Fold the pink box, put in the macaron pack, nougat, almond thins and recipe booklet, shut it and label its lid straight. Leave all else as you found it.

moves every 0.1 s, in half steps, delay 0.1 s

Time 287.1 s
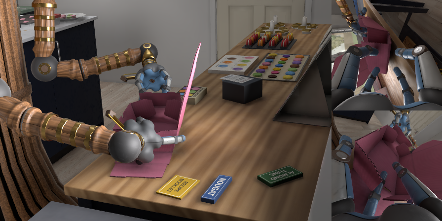C520 R474644584514532594599500485195t500377673i532506690m500607680r488501684e370595556 L479641662511544411430567525070t500545679i545500679m500455678r456500679e370614703

L497494478
L498492480500504500500i499501501
L500492478500506500500i499502501
L501492480500506500500
L501490480500506500500
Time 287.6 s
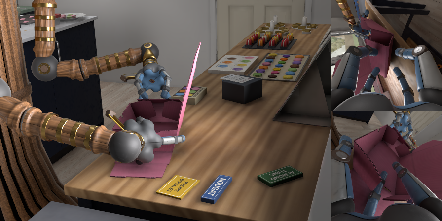C520 R474644584514532594599500485195t500377673i532506690m500607680r488501684e370595556 L479639656507544410431567527070t500545679i546499679m500455678r456500679e371615704

L501486480502508499500
L502484482502510499500
L502486482502510499500
L501488484502508499500
L499488484500506500500
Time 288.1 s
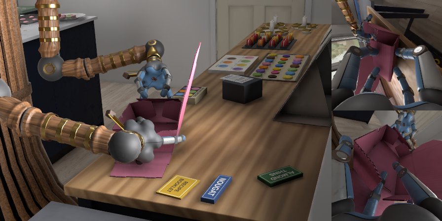C520 R474644584514532594599500485195t500377673i532506690m500607680r488501684e370595556 L479636650500545411433567534071t500546679i545500679m500455678r456500679e376616709

L501490487500506500500
L500494490t500498499
L499498496500502500500
Li500500499
hold
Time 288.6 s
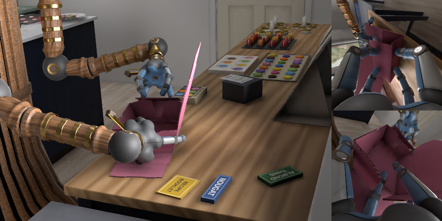C520 R474644584514532594599500485195t500377673i532506690m500607680r488501684e370595556 L479634647495546411435566538071t500545679i545500679m500455678r456500679e380616712

hold
Rt500514504m500493501 Lt500498500
Rm500492502
Rt500515504
Rt500517502m501497501
Rt500518502r491499503
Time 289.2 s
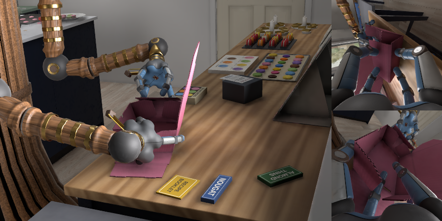C520 R474644584514532594599500485194t500390677i532506690m500604680r488501684e370595556 L479634647495546411435566538070t500544679i545500678m500455678r456500679e380616712

Rt500518500
Rt500518499r491498503
hold
Lt500499500i500499501
hold
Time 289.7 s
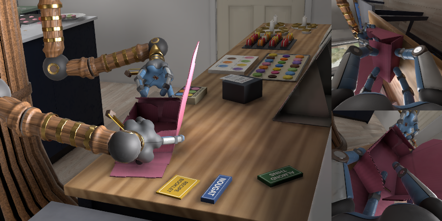C520 R474644584515532593599500485170t500414678i532506690m500604680r489501683e370595556 L479634647495546411435566538070t500544679i545500678m500455678r456500679e380616712

Rt500494502
Rt500496502
Rt500489500m500498499
Rt500483497m500489502 Lt500500499
Rt500481494
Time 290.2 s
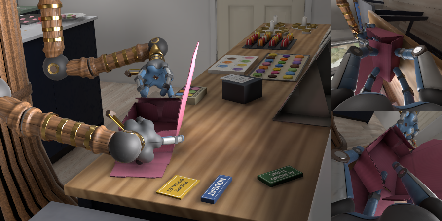C520 R474644584514532594599500485178t500405679i532506690m500603680r489501683e370595556 L479634647495546411435566538070t500544679i545499679m500455678r456500679e380616712

Rt500493496m500493502
Rt500508500m501497501r490499503 Li500501499
Rt500513503 Lt500499500
Rt500519504r490498504
hold
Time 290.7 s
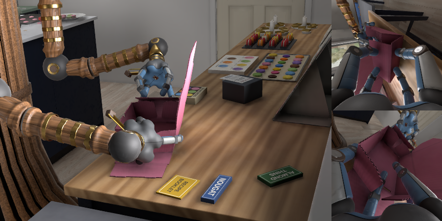C520 R474644584514532594599500485179t500401676i532506690m500599681r490501683e370595556 L479634647495546411435566537070t500545678i545500679m500455678r456500679e380616712

hold
Lt500499500
hold
hold
Rt500518501m499486502 Lt500499500
Rt500526500m499484503
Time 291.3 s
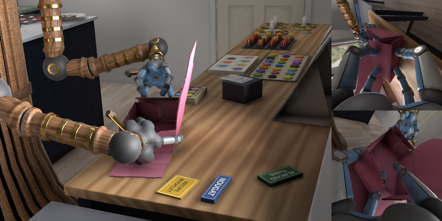C520 R474644584514532594599500485169t500411678i532506690m501599680r486501685e370595556 L479634647495546411435566538070t500545679i545500678m500455678r456500679e380616712

Rt500531499m499486502 Lt500499500
Rt500533497m500491502r493496502 Lt500500501
Rt500533497m500493501r493494502
Rt500532496r493492502
Rm501494501r493490502
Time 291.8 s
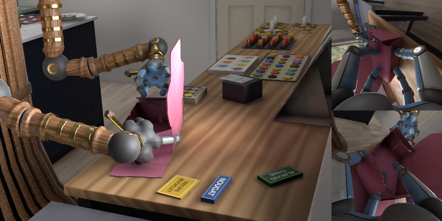C520 R473644585514532594599500485155t500420679i532506690m500595681r487504684e370595557 L479634647495546411435566538069t500544679i545500678m500455678r456500679e380616712

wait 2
R501508504
R501510504
R501512504 Lt500501499
hold
R501514504
hold
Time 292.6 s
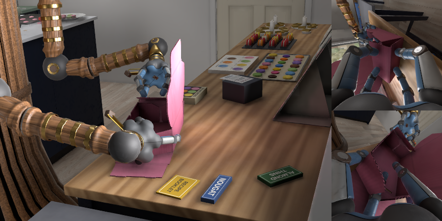C520 R473644585514532594599500486155t500421679i532506690m501595681r489505683e370595556 L479634647495546411435566537070t500545679i545500678m500455678r456500679e380616712

hold
hold
hold
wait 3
R501512504 L500498497502502499500
L500496493503504498500
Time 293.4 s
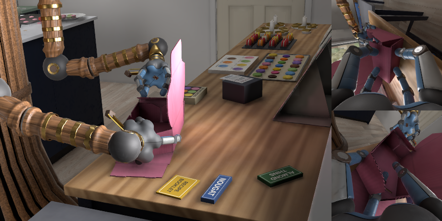C520 R473644585514533594599500486155t500421679i532506690m501596681r490505683e370595556 L479634647495546411435566537070t500545678i545500678m500455678r456500679e380616712

L500496490504504499500t500499501
L501496487506506501500
L501496487506506498500
L501496487506506498500
R499514506 L501496487507506500500
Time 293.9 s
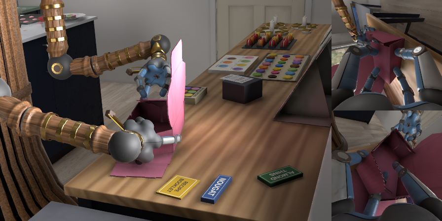C520 R473644585514533594599500485155t500421679i532506690m501596681r490504683e370595556 L480633644491550414438565544070t500545679i545500678m500455678r456500679e384617715

L502496489509504499500r499499500
L500496490510502498500
L501498487512500496500t500500499
L500498486513500498500
L501498487515500497500r500497501
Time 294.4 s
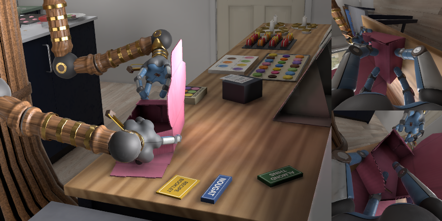C520 R473644585514533593599500485155t500421679i532506690m502596681r490505683e370595556 L480632641490559420440561552070t500544679i545500678m500455678r455501678e388617719

L502498489517500496500
L501498487519498496500
L501498487522498497500r500497500
L502500489524500496500
L502500489524500496500r501497500
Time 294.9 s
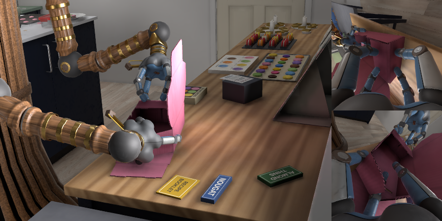C520 R474644585514533593599500485155t500421679i532506690m502596681r490505683e370595556 L480633638493573432441552562070t500544678i545500678m500455678r455501679e394616722

L500502490524498496500r501497500
L501502492524498496500e547494521
L501502492524500496500i500500501
L501506492524500496500
L499506491524500496500i499500501
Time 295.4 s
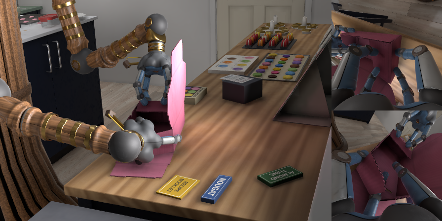C520 R474644585514533593599500485155t500421679i532506690m502596681r490505683e370595556 L481633637496587451442539572070t500545679i546500678m500455678r455499679e407615727

L499506491524498496500r501500499
L499506491524498496500
L497508492524500496500i499500500
L497510492524500496500t500500501r501500500
L498510494524498496500r501501500
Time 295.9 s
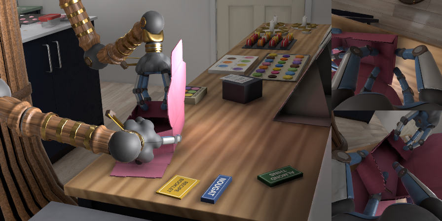C520 R473644585514533593599500485155t500421679i532506690m502596681r490505683e370595556 L481635635501596472443523579070t500545678i545499679m500455678r455499678e420611727

L499510496519498496500
L499510496515500497500i499501499
L498512497513500498500
L499512498509500499500t500499499
L502512499506500498500i500501500
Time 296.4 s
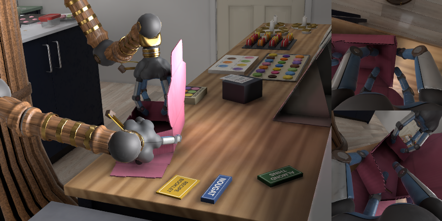C520 R473644585514533593599500485155t500421679i532506690m502596681r490505683e370595556 L481638634504599490442510581071t500545680i544500678m500455678r455500679e430607725

L500510500
L500504500502500499500
Li501501501
Lr501499501
Lm500502501r500500501
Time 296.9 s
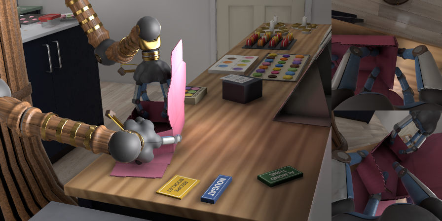C520 R473644585514533593599500485155t500421679i532506690m502596681r490505683e370595556 L481640634505600494443508581070t500545679i545500679m500455678r455500679e431606724

L502504503m500504500
L503506505t500501500m500505500r499500499
L503508505m500505500
L502508506503500500500t500501500m500505500
L502506506t500494498i491500497m499507497r509500497e509496506
L503506505502502499500r509500498
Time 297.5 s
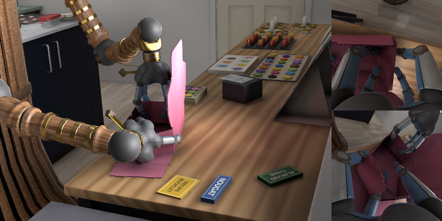C520 R473644585514533593599500485155t500421679i532506690m501596681r490505683e370595556 L481641635504600494443507582067t500546679i545500679m501460679r455500678e430607724

L505506507m499506497
L505506507
L503504505
hold
hold
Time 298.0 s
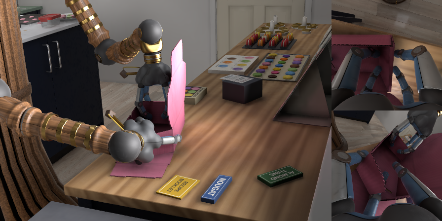C520 R473644585514533593599500485155t500421679i532506690m501596681r490505683e370595556 L482642636505600495443507582055t500540677i538500677m501465676r463500676e431607725

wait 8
L500502503
hold
hold
L501500502
hold
hold
hold
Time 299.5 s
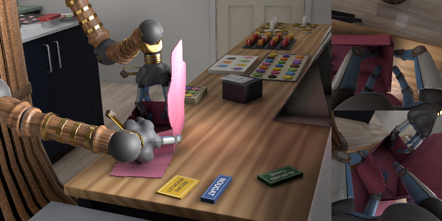C520 R473644585514533593599500485155t500421679i532506690m502596681r490505683e370595556 L482643636505600495443507582055t500540677i538500677m501465676r463500676e431607725

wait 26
L500502503
L500506503
L501508504
L501510504
L501510504t500499500i498500500m499502500r501500500
L501508504t500498500i497500499m499503499r503500499
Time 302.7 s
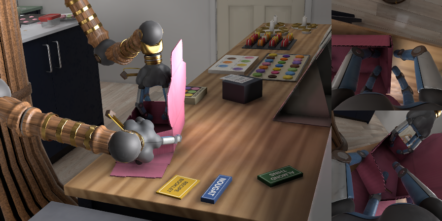C520 R473644585514533593599500485155t500421679i532506690m501596681r490505683e370595556 L482644637505600495443507582055t500540677i537500676m501465676r463500676e430607726

L502508503i496500499m499504499r504500499
L502510503t500498499i495500498m499505498r504500498
Lt500495499i492501498m499508498r507500498
Lt500494498i492501497m499509497r507500498
Lt500494498i492501497m499509497r507500498
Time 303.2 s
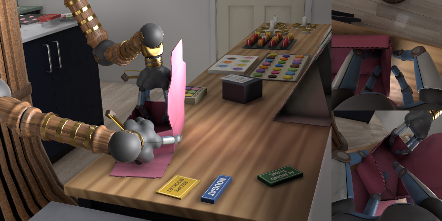C520 R473644585514533593599500485155t500421679i532506690m502596681r490505683e370595556 L483646637505600495443507582049t500537676i533499675m501468676r468500675e429607726

Lt500495498i491500497m499510496r506500498
Lt500495499i491500497m499511496r506500498
Lt500495499i490500497m499511496r506500498
Lt500495500i491501497m499511496r507500498
Lt500495499i490501496m499512495r509499497
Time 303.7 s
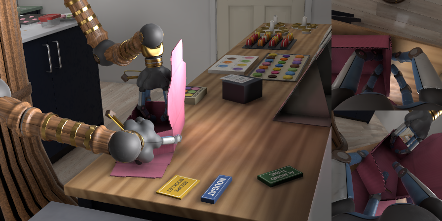C520 R474644585514533593599500485155t500421679i532506690m502596681r490505683e370595556 L483646637505600495443507582033t500528674i526499673m501475674r475501673e429607726

Lt500495499i489501496m499513495r511499496
Lt500494498i488501495m499514494r512499495
Lt500494498i489501495m499514494r513499494
Lt500493497i488501494m498514493r514499493
Li488502494m498515492r515499493
L498498504t500493496i487502493m497515491r516499492
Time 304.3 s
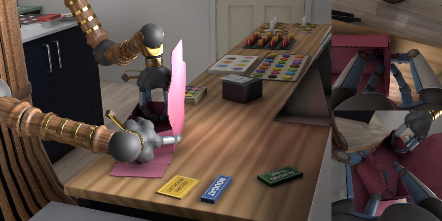C520 R474644585514533593599500485155t500421679i532506690m502596681r490505683e370595556 L483646637505600495443507582023t500523674i520498673m502480674r479501674e429607726

Lt500492496i486503493m497516491r516498491
L498498504t500492495i485503491m497517489r516498490
L499498506t500491495i484503490m497519488r517498489
Li483503490r518498489
Lt500491495m496520488r518497489
Lt500491495i483503490m496519488r518497489
Lt500490495i485503492m496517490r519496489
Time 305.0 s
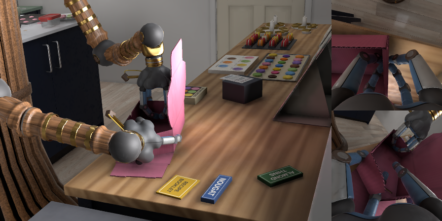C520 R473644585514532594599500486155t500421679i532506690m502596680r490505683e370595556 L483646638505600495443507582013t500518672i514499670m502486671r484502671e428608726

Lm496518489r520496488
Lt500489494i484503490m496519488r521496487
Li482504489m496520487r522496486
Lt500488493i481504488m496521486r523496484
Lt500488492i481504487m495522485r523496483
Lt500487492i480504486m495522484r524496482
Lt500486491i479504485m495523483r525495481
Li478504485m495524483r526495481
L498500501t500485490i478504484m495525482r527495480
hold
L498502501i478505484
L498502501m494524482r526494480
L498504501
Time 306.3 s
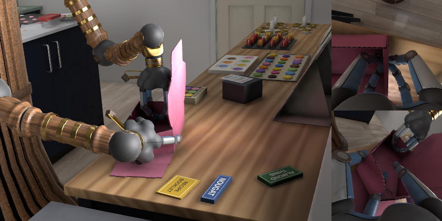C520 R473644585514533594599500485155t500421679i532506690m502596681r490505683e370595556 L483646638505600495443507582011t500517672i514499671m502487672r485503672e428608726

L498506501
L498506501500500500500
L498508501i478506484r526493480
Lm493524482
hold
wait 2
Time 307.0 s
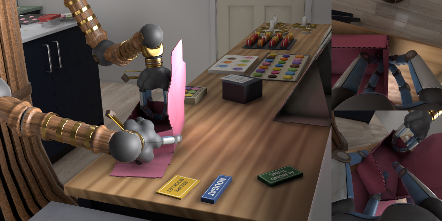C520 R473644585514533594599500485155t500422679i532506690m502596681r490505683e370595556 L483646638505600495443507582011t500517672i514499671m502487672r485503672e428608726

L500510503
L500512503i478507484r527492479
L500514503
L500516503
L501518502i476502483m498526481r525497482
L501520502
L501522502
L501522502
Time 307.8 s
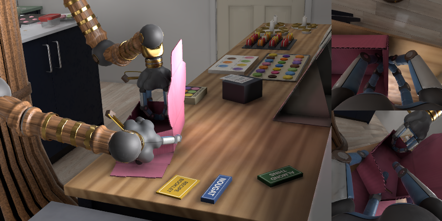C520 R473644585514533594599500486155t500422679i532506690m501596680r490505683e371595556 L483647638505600495443507582010t500516671i514498670m503487671r487505671e428608726

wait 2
L501520502t500489493i479502486m497522484r520495486
L501518502t500494496i486502491m497516490r513495491
L501516502t500498499i492502496m497510495r507495496
L501514502t500500501i496502498m497506497r504495498
Lt500502502i498502500m497503499r501495500
L500514503t500503502i500502501m497501500r499495501
Li501502501m497500501r498495502
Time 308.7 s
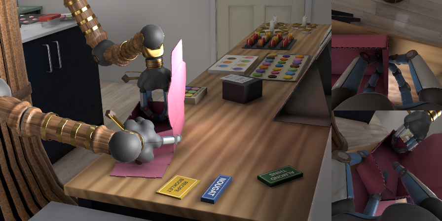C520 R473644585514533594599500486155t500422679i532506690m502596681r490505683e370595556 L484647638505600495443507582013t500519673i515498671m503487671r487505671e428608726

Lt500502501i501502501m497500500r497496502
Li502502501m497500500r497497502
Lt500502501i502502501m497499500r498497501
Lt500500501i500502501m498501501r500497501
Lt500500501
hold
L500500500t500499500m498502500r501498500
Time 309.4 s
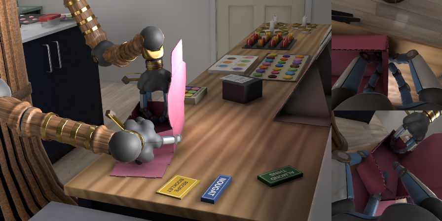C520 R473644585514533594599500486155t500422679i532506690m502596681r490505683e370595556 L483648638505600495443507582017t500521675i517499674m502485674r483502673e427608726

Li498501500m498503499r502498500
Lt500499500
Lt500499500m498503499
hold
Lt500499500
L500496503t500501500i500501500m498500500r500498500
L500490503t500504502i506501503m498493503r494498503
L501488502t500508503i512501504m498487504r489498504
L503486500t500508503i512501504m498487504r488498504
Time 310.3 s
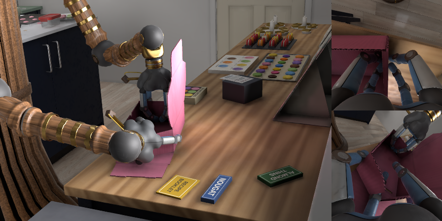C520 R473644585514533594599500486155t500422679i532506690m502596680r490505683e370595556 L483647638505600495443507582019t500522676i518499675m502483675r482502675e428608726

Rt500497500 L501484502
Rt500496500 L500484500
Rt500496500 L500484500
Rm500493501 L498484501
Rt500505500m499492501 L498488501
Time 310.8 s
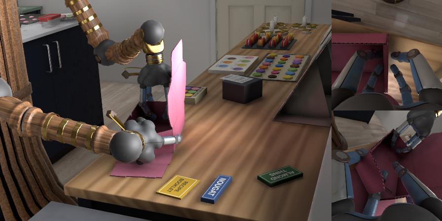C520 R474645585514533593599500485158t500416679i532506690m502594681r492498682e371595556 L484643638505600495443507582040t500530679i530500679m500471679r470500679e430607726

R493514507t500510500m499491501
hold
Rt500505500
Rt500508501
R493516507t500511501 L498494501
Rt500514501 L498486501
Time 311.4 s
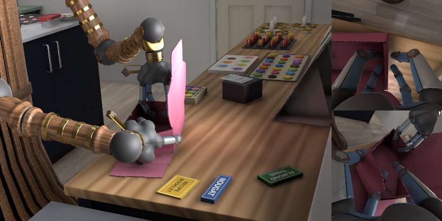C520 R474645585514533593599500485156t500417679i532506690m502593681r493499682e370595556 L484642638505600495443507582040t500530679i530500679m500471679r470500679e430607726

Rt500516500 L497478502
R495514506t500517499 L498472504
L498466504
L500464500e537480508
L499464498e554470518
